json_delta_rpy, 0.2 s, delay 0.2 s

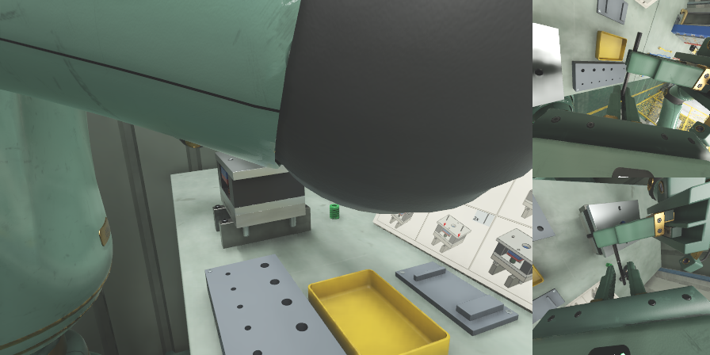R 472 -29 274, -1 71 -71, 0 71 71, 22. L 415 -31 263, 0 -70 -71, 0 -71 70, 5. Base. Camera 265 -479 287, 26 92 -27, 95 -29 -7

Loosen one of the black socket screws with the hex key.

{"right": {"position": {"x": -0.2, "y": -2.0, "z": 1.7}}, "left": {"grip": 0.00}}
